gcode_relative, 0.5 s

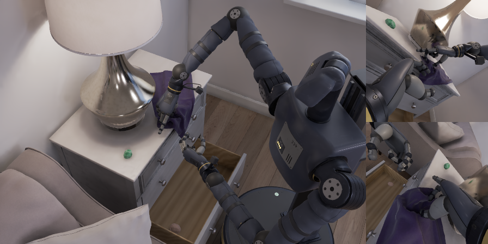R 424 -431 753, 2 -15 -99, 73 68 -9, 69, tips 13 20 125, 26 140 101, 4 68 123, -10 40 66, -22 39 59. L 347 -302 749, -41 -91 -3, -91 41 -7, 44, tips 15 -17 124, 24 -77 125, 6 -76 125, -10 -41 66, -22 -39 60. Camera 692 662 2007, -19 -63 -75, -96 28 1

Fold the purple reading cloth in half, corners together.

T1 G91 G1 X-1.5 Y1.0 Z-0.4 A0.6 B-0.4 C3.0 S72.0
T2 G91 G1 X0.0 Y0.0 Z0.0 A0.0 B0.0 C0.0 S44.6
